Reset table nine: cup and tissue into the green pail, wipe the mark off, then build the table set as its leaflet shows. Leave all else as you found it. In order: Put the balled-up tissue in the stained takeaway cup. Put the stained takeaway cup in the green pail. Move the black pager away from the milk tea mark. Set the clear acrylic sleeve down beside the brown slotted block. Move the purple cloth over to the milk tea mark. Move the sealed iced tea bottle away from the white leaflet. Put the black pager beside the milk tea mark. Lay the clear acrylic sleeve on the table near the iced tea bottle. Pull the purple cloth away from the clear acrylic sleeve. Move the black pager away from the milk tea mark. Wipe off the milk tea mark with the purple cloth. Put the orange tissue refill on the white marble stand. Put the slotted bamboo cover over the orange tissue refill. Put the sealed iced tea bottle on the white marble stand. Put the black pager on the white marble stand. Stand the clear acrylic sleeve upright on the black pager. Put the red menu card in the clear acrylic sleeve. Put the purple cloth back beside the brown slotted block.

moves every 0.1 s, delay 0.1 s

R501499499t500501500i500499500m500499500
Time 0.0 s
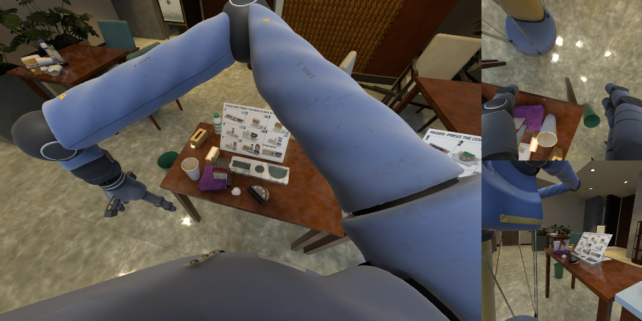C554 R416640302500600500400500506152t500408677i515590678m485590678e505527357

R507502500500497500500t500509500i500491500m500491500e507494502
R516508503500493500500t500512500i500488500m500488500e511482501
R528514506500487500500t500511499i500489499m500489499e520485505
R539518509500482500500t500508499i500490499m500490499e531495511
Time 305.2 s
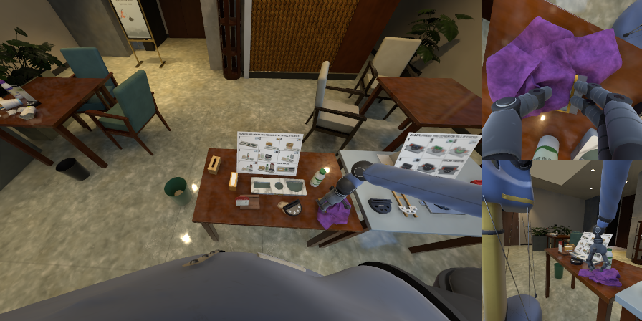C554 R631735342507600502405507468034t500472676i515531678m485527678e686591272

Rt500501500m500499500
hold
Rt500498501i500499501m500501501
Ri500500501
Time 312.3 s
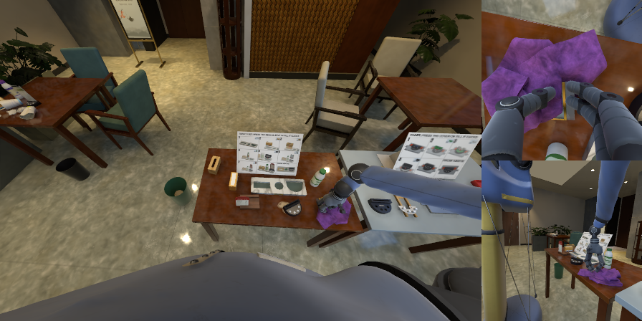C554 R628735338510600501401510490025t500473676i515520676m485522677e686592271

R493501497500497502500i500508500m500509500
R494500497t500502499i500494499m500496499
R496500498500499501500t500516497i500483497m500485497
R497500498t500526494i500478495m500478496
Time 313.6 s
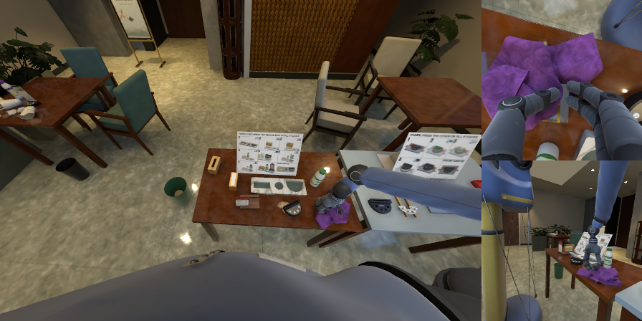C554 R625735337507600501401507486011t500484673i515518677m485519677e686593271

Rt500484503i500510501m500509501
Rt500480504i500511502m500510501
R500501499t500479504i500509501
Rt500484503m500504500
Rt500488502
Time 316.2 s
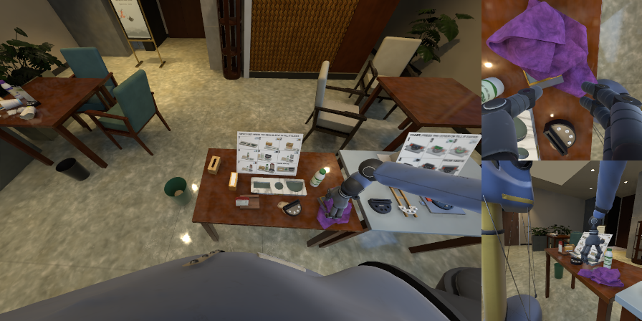C554 R624721334501600501485502401070t500453676i515545678m485545678e690582266

R499494498499481501500
R499496498500488500500
R499498498500494500500
hold
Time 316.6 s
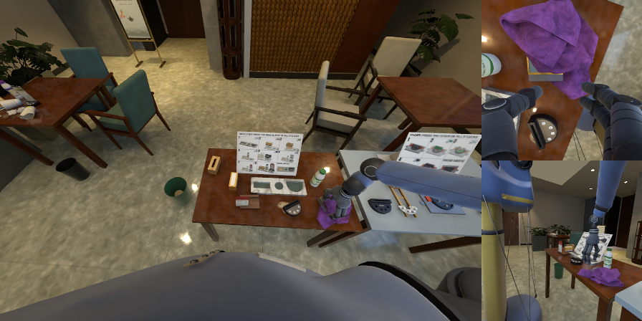C554 R624719333500600501517501401070t500453676i515545678m485545678e691580266

hold
Rt500503500i500505500m500505500
Rt500513501i500511500m500511500
Rt500513501
Rt500514501
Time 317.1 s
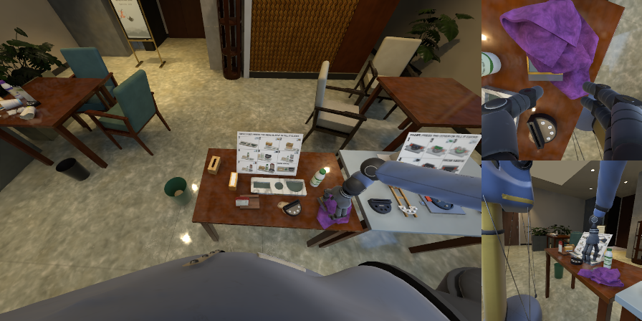C554 R624719333500600500517500401071t500454676i515547678m485548678e691580265

Rt500514500
Rt500514499
Ri500501500
hold
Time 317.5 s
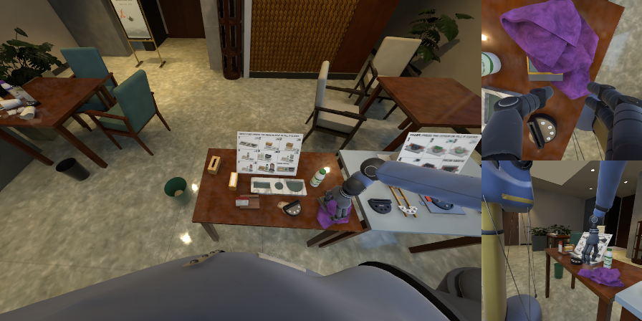C554 R624719333500600500517500401058t500475677i515556678m485556678e691580265

hold
R500506506500496500500
R502513513501493500500
R503517515501492500500
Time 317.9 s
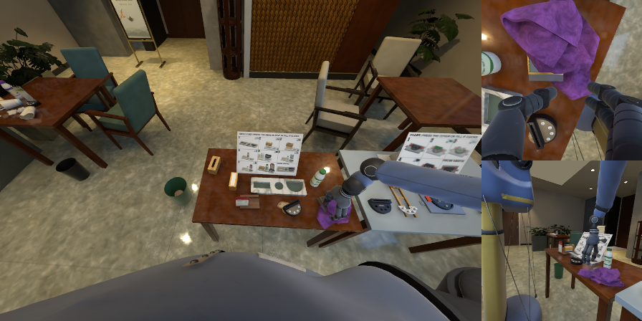C554 R624720335500600501519501402054t500480677i515556678m485556678e690581267

R503517514501492500500
R502514508501495500500
R501512503
R499511500
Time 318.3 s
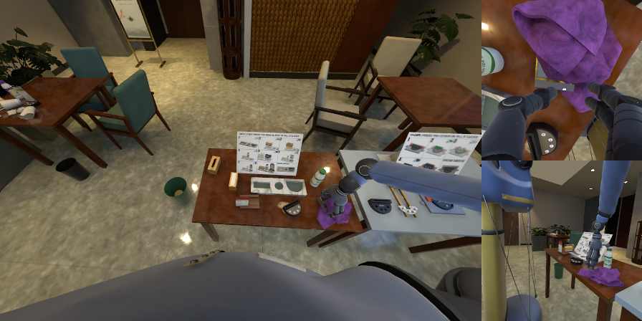C554 R626728340499600501530501404054t500480677i515556678m485556678e688585270

R499511499
R499511499
R499510499
R499505499
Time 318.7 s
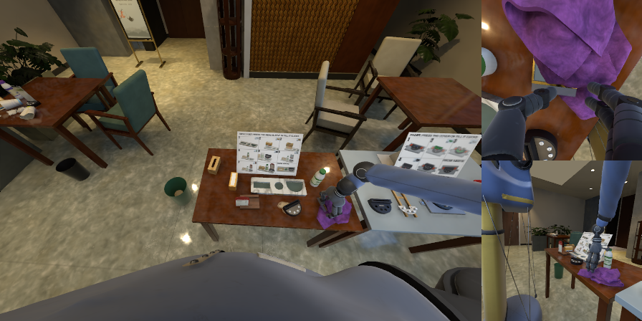C554 R626733341499600501530502404054t500480676i515556678m485556678e687588272

hold
Rt500500501
hold
hold
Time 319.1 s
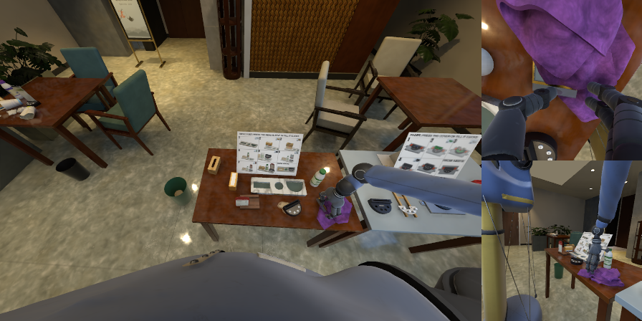C554 R626735341499600502530502404054t500480677i515556678m485556678e687588272

hold
Rt500499499
hold
R499502499501500500500t500499499
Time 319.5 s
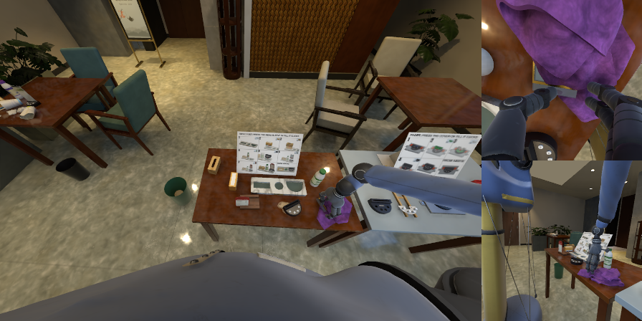C554 R626735341499600502530502404054t500480677i515556678m485556678e687588272

R498506499502499500500
R498505500
hold
R499503499t500499502
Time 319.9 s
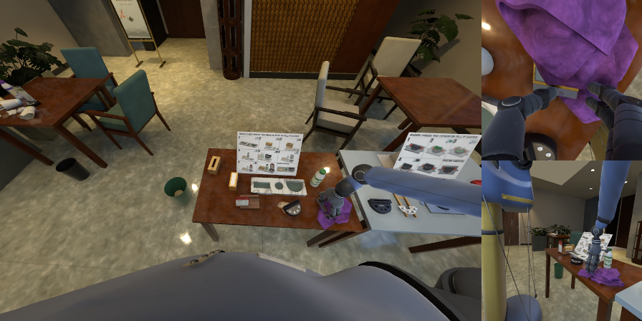C554 R626736341500600503530503405054t500480675i515557678m485557678e687589272

Rt500499503
Rt500499503
Rt500498503
Rt500497502
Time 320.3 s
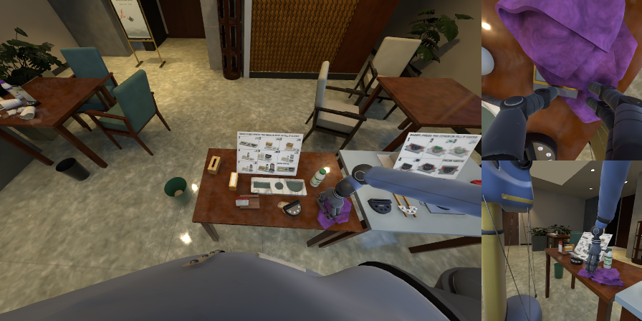C554 R626736341499600503530503405054t500481677i515557678m485557678e687589272

Rt500496501
Rt500495500
Rt500494499
Rt500494498
Rt500490499
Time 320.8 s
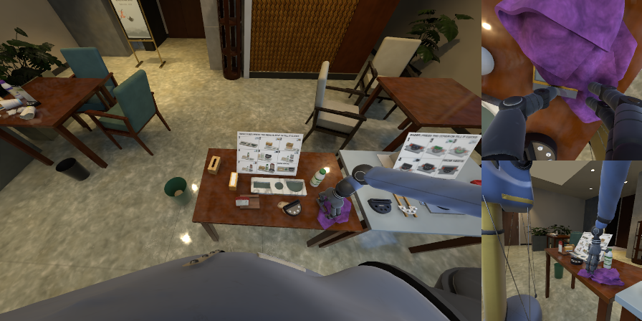C553 R626736341499600503530503405055t500479677i515557678m485557678e687589272

Rt500484501
Rt500478503
Rt500475503
Rt500475502
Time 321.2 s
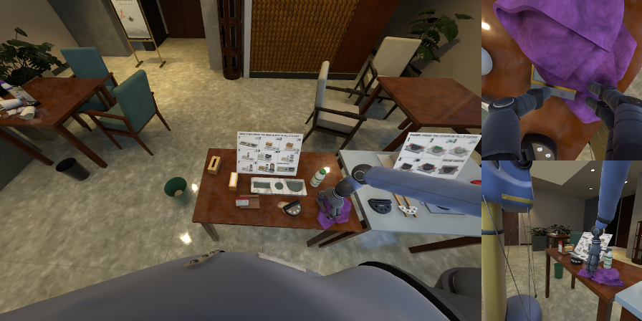C554 R626737341500600502530502405069t500466676i515557678m485557678e687589272

Rt500476499
Rt500490498
Rt500503498
Rt500509499
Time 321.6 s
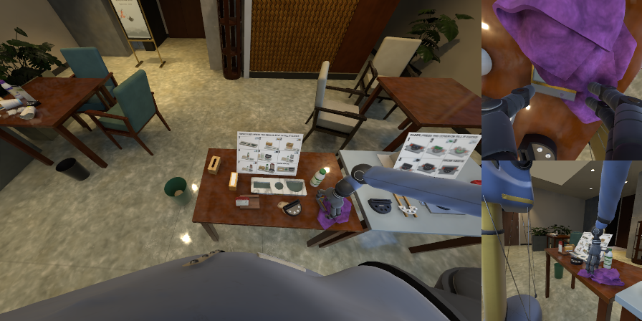C554 R626737341500600502530502405096t500438677i515557678m485557678e687589272

Rt500508500
hold
hold
hold
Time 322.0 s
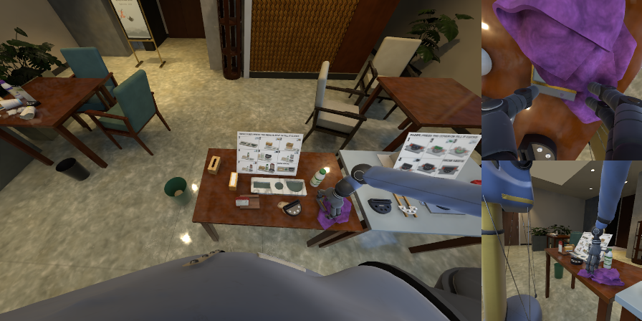C554 R626737341500600502530502405088t500446676i515556678m485557678e687589272

R499501499502500501500
R499500499
R498494499
R498488500
R499486500
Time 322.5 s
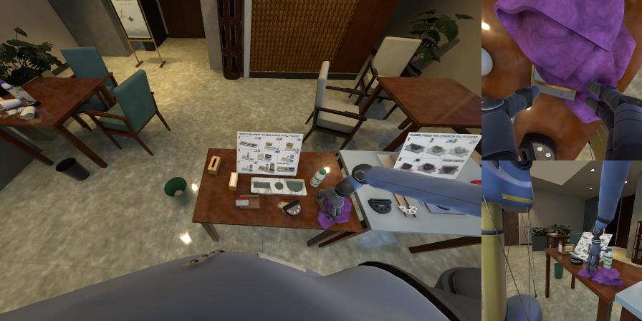C554 R626736341500600502530502405087t500447676i515557678m485557678e687588271

R499487499
R498492499
hold
hold
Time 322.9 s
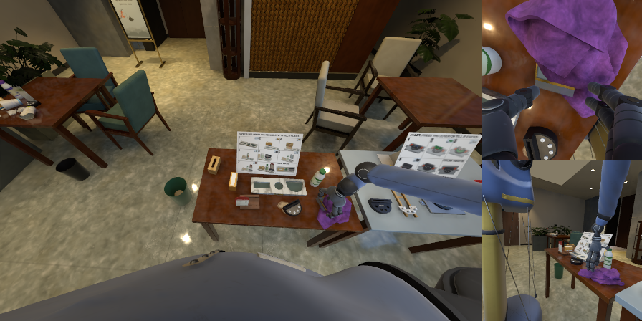C554 R626731341499600504530504405087t500447676i515557678m485557678e688586270

hold
R499498499i500498500m500498500
Rt500517501i500484500m500485500
Rt500513502
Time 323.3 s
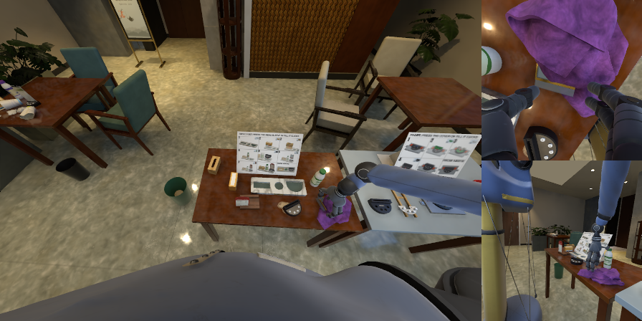C554 R625731341499600504530504405085t500448676i515556678m485556678e688586269

Rt500513502m500487500
R499499499t500514501
Rt500515500
Rt500516499m500499500
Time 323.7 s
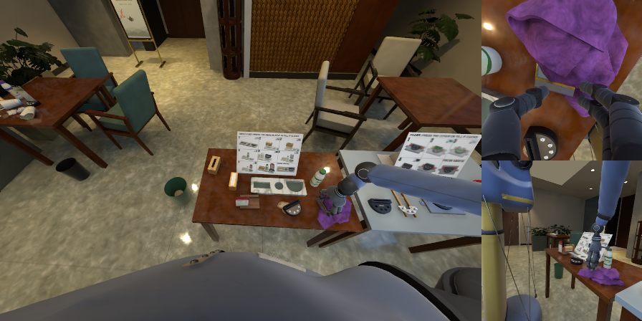C554 R625731341499600504530504405055t500464679i515542678m485541678e688586269

Rt500514498
hold
hold
hold
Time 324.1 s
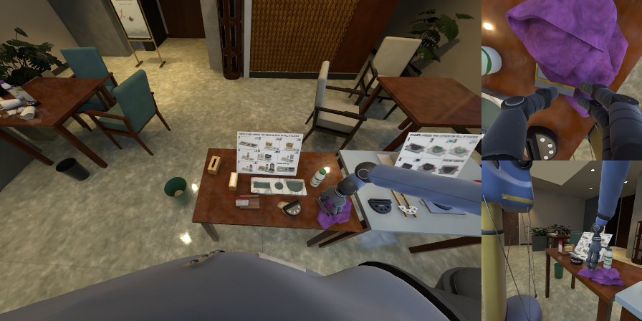C554 R625731341499600504530504405036t500482677i515541678m485541678e688586269

hold
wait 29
R500499492
R500501485501501500500e504495491
R500504485501502500500
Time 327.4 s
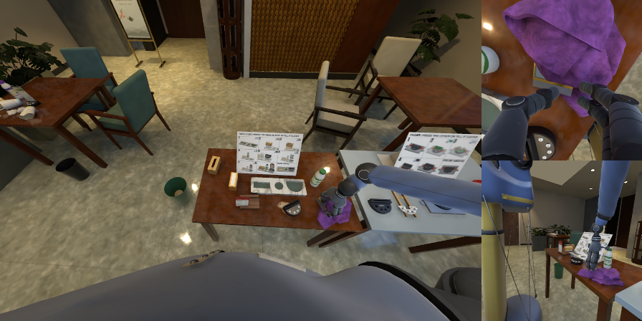C554 R626731339499600503530504405034t500484677i515541678m485541678e688586269

R500505489
R500507494
R500508498
R499509499
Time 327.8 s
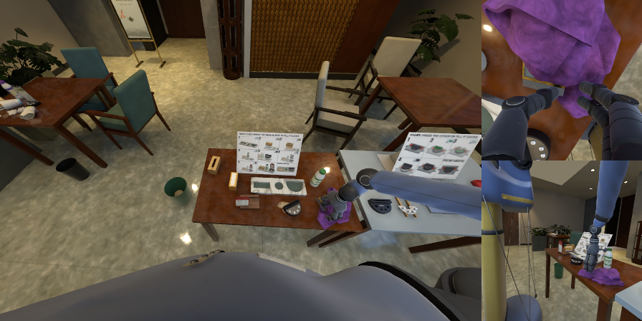C554 R626735335499600504529504404034t500484677i515541678m485541678e689586267

R499509499
R500507498t500498501
Rt500497502
Rt500495503
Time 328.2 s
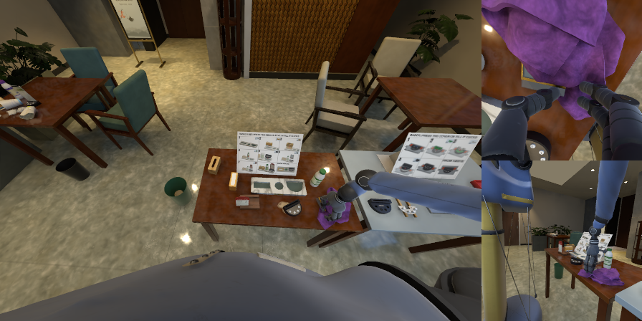C553 R626736336499600505529505404033t500485676i515541678m485541678e689587267

hold
Rt500495504
hold
Rt500497503
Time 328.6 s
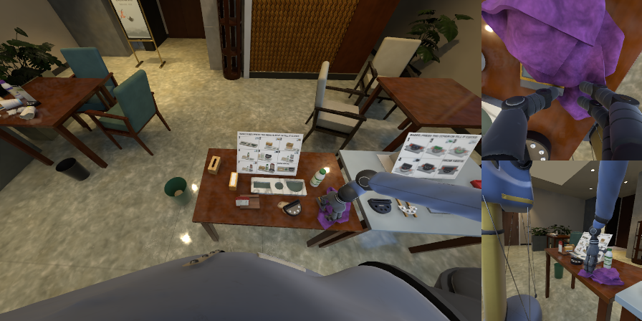C553 R626736336499600505529505404035t500483677i515541678m485541678e689587267

Rt500498501
R500508497500500500500t500500499
R501509498501500501500t500502498
R501509498t500503497
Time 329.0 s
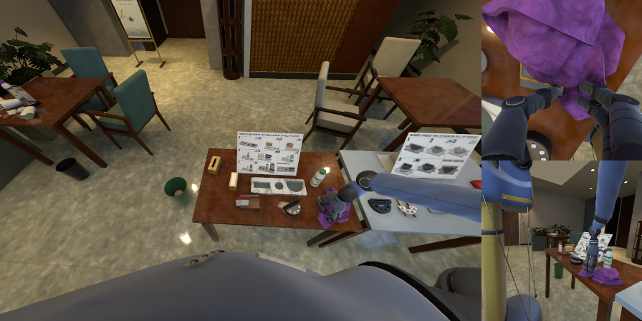C553 R626736336499600507529507404036t500482678i515541678m485541678e689587267

Rt500504498
Rt500505499
R500507498500500500500t500505501
Rt500505502
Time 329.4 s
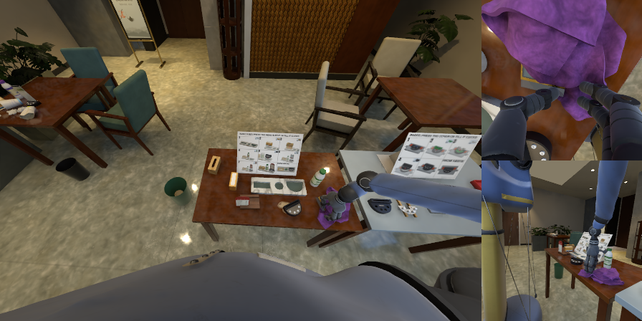C553 R627737337498600507528507404034t500484675i515541677m485541678e690587266

Rt500504503
Rt500499502
Rt500489500
Rt500493497
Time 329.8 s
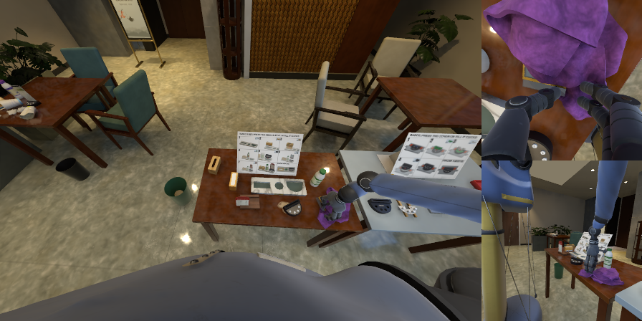C553 R627736337499600508529508405032t500487677i515542678m485541678e690586266

Rt500492497
Rt500492497
Rt500489499
Rt500484502
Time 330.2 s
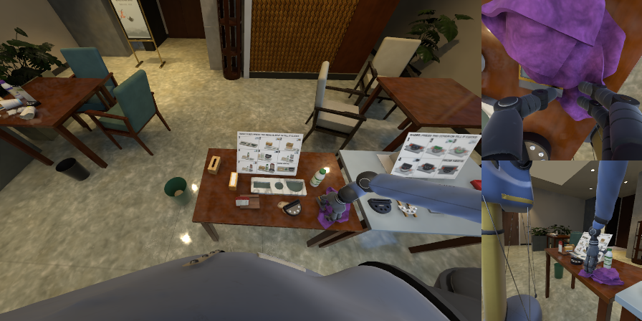C553 R627737336499600507528507404037t500480672i515539677m485540678e689587266

Rt500476505
Rt500475504
Rt500479503
Rt500488503
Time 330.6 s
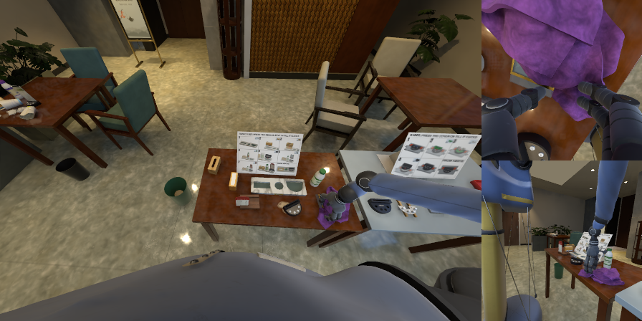C553 R627737336499600507528507404061t500456676i515539676m485540678e689587267

Rt500503504
Rt500506503
hold
hold
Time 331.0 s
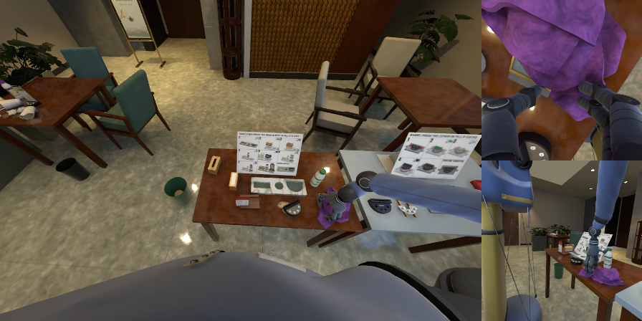C553 R626737336499600507528507404066t500451679i515540677m485540678e689587267

hold
hold
hold
hold
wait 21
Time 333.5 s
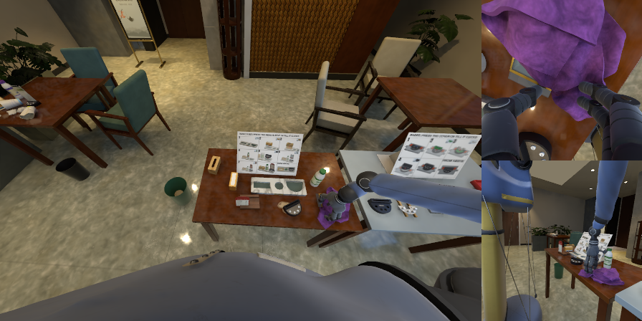C553 R627737336499600507528507404066t500452680i515540677m485540678e689587266

hold
hold
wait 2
R500506498498500501500
R500506499497500500500
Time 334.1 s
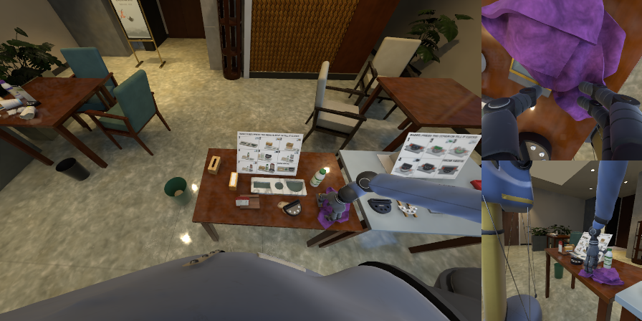C553 R627737336499600507528507404066t500452680i515540677m485540678e689587266

hold
hold
R500506497
hold
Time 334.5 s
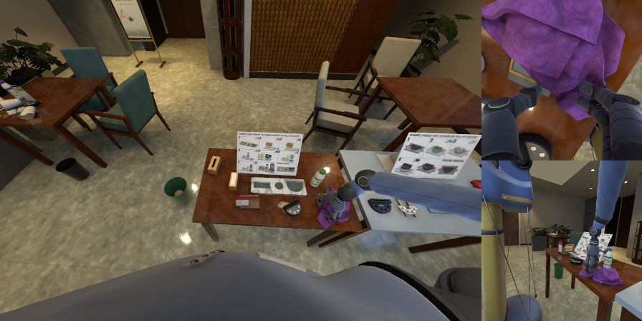C553 R627737337499600505528505404065t500452680i515540677m485540678e689587268

hold
Ri500511501m500510500
Ri500517501m500517501
Rm500517500
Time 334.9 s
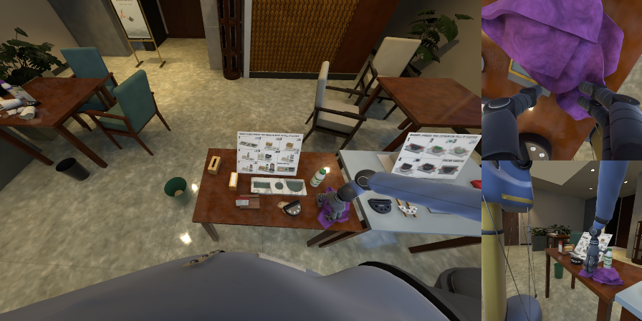C553 R626737337499600505528505404066t500452680i515540677m485542678e689587268

Ri500517500m500517499
Ri500516500m500515499
Ri500514500m500512499
Ri500511500m500509500
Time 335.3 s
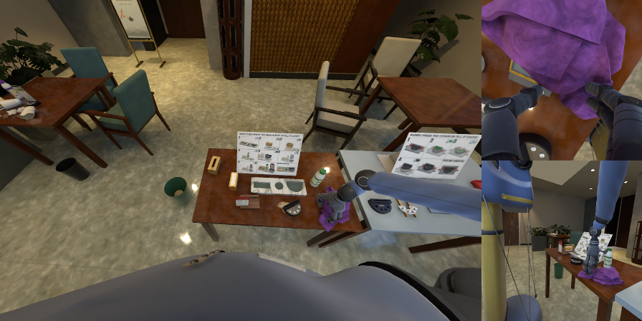C554 R626737337499600505529505404082t500453680i515553677m485562678e689587268

Ri500510500m500506500
hold
Ri500508501
Rm500502500
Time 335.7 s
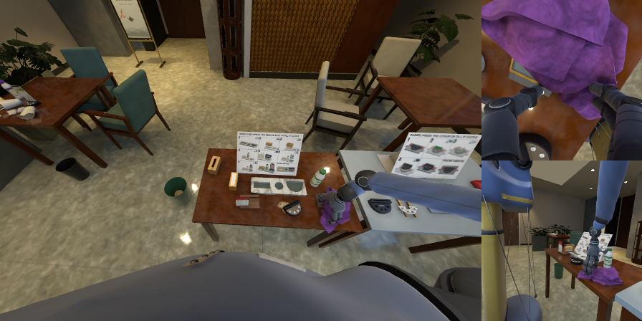C554 R626737337499600505529505404089t500453680i515559677m485570678e689587268

Ri500507501
Ri500508501
hold
Ri500508500
Ri500508500
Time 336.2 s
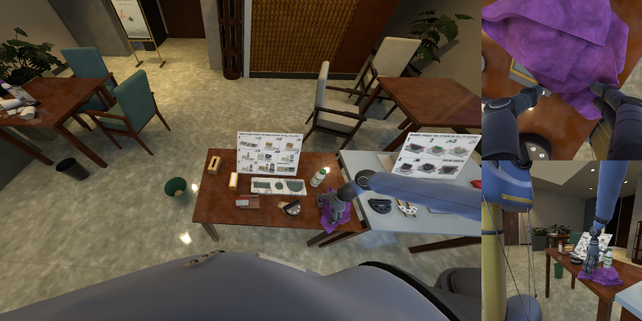C554 R626737337499600505529505404091t500454680i515562678m485572678e689587268

Ri500508500
hold
Ri500508500
hold
hold
Ri500508500
hold
hold
hold
Ri500508500
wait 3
Ri500508500
hold
hold
R499505496499500501500i500508500
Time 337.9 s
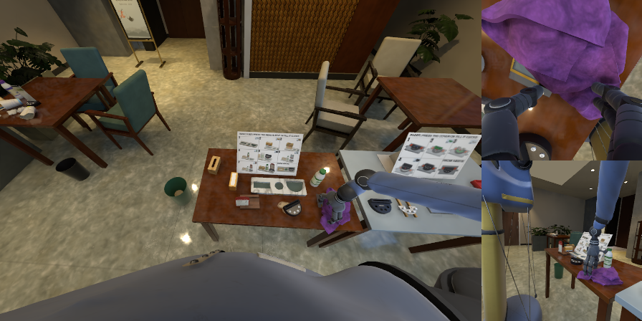C554 R627737337500600505529505404091t500454680i515564678m485572678e689587268

hold
hold
Ri500506500
hold
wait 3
